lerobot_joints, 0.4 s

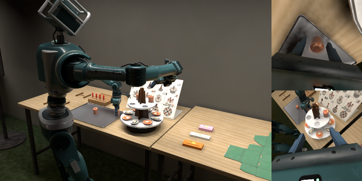R joints 95 55 -99 81 -38 67 104, 521 -200 1110, 0 76 -65, 100 0 0, 75. L joints 56 44 -90 90 64 -67 20, 429 227 787, -1 0 -100, -51 -86 1, 61. Torso joints 478. Base. Camera -198 -1380 1543, 41 85 -32, 90 -44 0
{"right_j1.pos": 95.1, "right_j2.pos": 55.0, "right_j3.pos": -99.3, "right_j4.pos": 81.5, "right_j5.pos": -38.3, "right_j6.pos": 67.3, "right_j7.pos": 104.1, "right_grip.pos": 68, "left_j1.pos": 55.6, "left_j2.pos": 43.9, "left_j3.pos": -89.7, "left_j4.pos": 89.9, "left_j5.pos": 64.3, "left_j6.pos": -67.5, "left_j7.pos": 20.2, "left_grip.pos": 56, "t1.pos": 478.1, "forward.pos": 0.0, "left.pos": 0.0, "turn_left.pos": 0.0}

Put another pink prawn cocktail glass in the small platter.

{"right_j1.pos": 95.1, "right_j2.pos": 55.0, "right_j3.pos": -99.3, "right_j4.pos": 81.5, "right_j5.pos": -38.3, "right_j6.pos": 67.3, "right_j7.pos": 104.1, "right_grip.pos": 68, "left_j1.pos": 55.6, "left_j2.pos": 43.8, "left_j3.pos": -89.7, "left_j4.pos": 89.8, "left_j5.pos": 64.3, "left_j6.pos": -67.4, "left_j7.pos": 20.2, "left_grip.pos": 54, "t1.pos": 478.1, "forward.pos": 0.1, "left.pos": 0.0, "turn_left.pos": 0.0}
